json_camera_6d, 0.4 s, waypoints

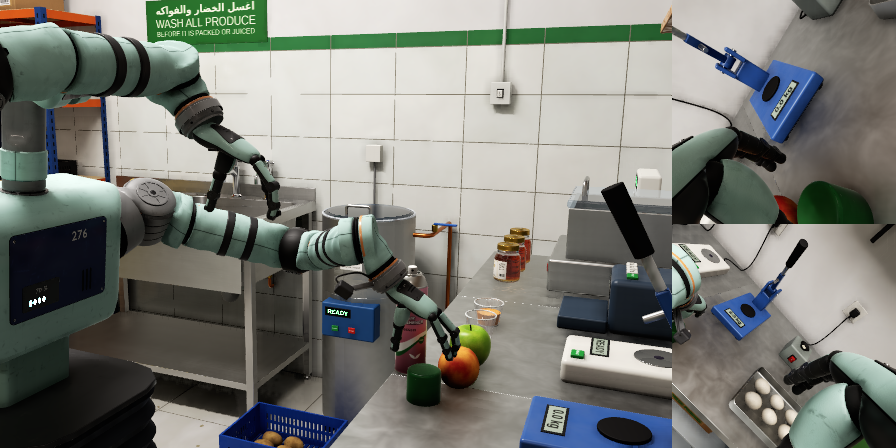R -127 -22 879, -1 98 19, 92 8 -38, 81, tips 13 -10 103, 18 89 104, 3 89 105. L 138 201 1053, 10 94 32, -90 -5 44, 81, tips 13 7 104, 18 -86 105, 3 -88 105. Camera 486, 0 -98 -19
{"right": {"position": [-0.127, -0.022, 0.879], "rotation": [0.393, -0.171, 0.903, 0.919, 0.082, -0.385], "gripper": 0.081, "thumb": [0.013, -0.010, 0.103], "index": [0.018, 0.089, 0.104], "middle": [0.003, 0.089, 0.105]}, "left": {"position": [0.138, 0.201, 1.053], "rotation": [-0.428, 0.336, -0.839, -0.898, -0.051, 0.437], "gripper": 0.081, "thumb": [0.013, 0.007, 0.104], "index": [0.018, -0.086, 0.105], "middle": [0.003, -0.088, 0.105]}}

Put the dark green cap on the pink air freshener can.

{"right": {"position": [-0.126, -0.022, 0.879], "rotation": [0.393, -0.172, 0.903, 0.919, 0.081, -0.385], "gripper": 0.081, "thumb": [0.013, -0.010, 0.103], "index": [0.018, 0.089, 0.104], "middle": [0.003, 0.089, 0.105]}, "left": {"position": [0.139, 0.243, 1.068], "rotation": [-0.435, 0.335, -0.836, -0.894, -0.054, 0.444], "gripper": 0.072, "thumb": [0.013, -0.004, 0.106], "index": [0.018, -0.079, 0.107], "middle": [0.003, -0.084, 0.106]}}
